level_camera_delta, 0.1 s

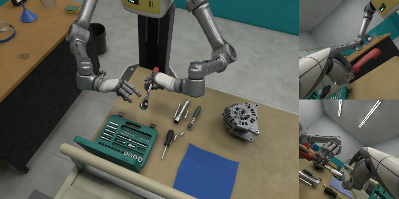R -62 807 612, 76 57 -31, 53 -82 -22, 37, tips 13 14 134, 16 88 135, 6 47 80, -11 43 72. L 15 835 700, -53 82 22, 76 57 -31, 7, tips 16 -37 133, 22 -61 135, 6 -60 135, -12 -58 131. Camera 993, 1 80 60, 100 -1 0

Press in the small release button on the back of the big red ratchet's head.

R500500500500500500501t500500500i500500500m500500500r500500500 L500498500500500500494t500469486i500518492m499509496r500502499
